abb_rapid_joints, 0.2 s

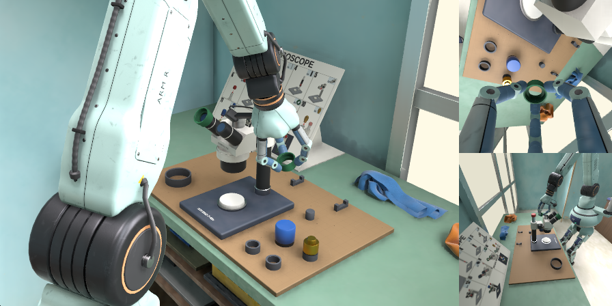R joints -8 16 112 -22 27 46, 514 34 201, 35 -11 -93, 88 -32 37, 32, tips 0 -24 146, 20 12 145, -21 12 146. Torso joints 280. Base. Camera -373 -405 701, 75 49 -44, 55 -84 1
MoveAbsJ [-7.9,16.1,111.8,-22.2,26.6,45.6], vmax, fine, tool0;
g_MoveTo 31.6;
Set_thumb [0.0,-24.0,146.0];
Set_index [20.1,11.9,145.2];
Set_middle [-21.0,11.6,145.8];
Set_torso [280.0];
Set_base [0.0,0.0,0.0];

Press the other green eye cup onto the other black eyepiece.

MoveAbsJ [-13.9,10.2,116.0,-35.0,27.1,64.0], vmax, fine, tool0;
g_MoveTo 16.8;
Set_thumb [0.0,-6.5,138.6];
Set_index [0.1,-1.1,133.2];
Set_middle [1.0,-0.3,133.8];
